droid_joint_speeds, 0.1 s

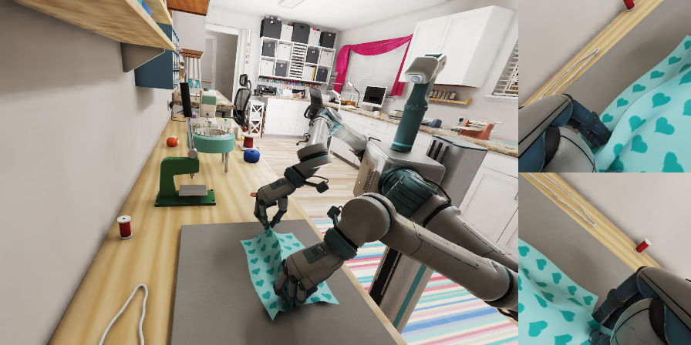R joints 120 -20 77 72 68 75 -128, 439 304 63, 0 0 -100, 91 42 0, 1, tips 17 37 120, 25 53 120, 6 53 122, -8 29 64, -17 31 57. L joints 111 128 85 134 -84 -90 57, 349 478 27, -1 0 -100, -91 -42 1, 32, tips 15 -22 121, 24 -68 123, 6 -70 122, -9 -31 76, -18 -32 68. Torso joints 627. Camera 402 848 431, 13 -92 -37, -98 -19 11

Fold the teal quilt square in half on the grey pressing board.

[0.00, 0.00, 0.00, 0.00, 0.00, 0.00, 0.00, 1.00, 0.000, 0.000, 0.000, 0.000, 0.000, 0.000, 0.000, 0.000, 0.000, 0.000, 0.000, 0.000, 0.000, 0.000, 0.000, 0.00, -0.04, -0.02, -0.04, -0.02, 0.02, 0.00, 0.18, 0.000, 0.055, -0.007, -0.001, -0.083, -0.011, -0.004, -0.076, -0.007, 0.000, 0.002, 0.012, 0.000, 0.000, 0.000, 0.000]
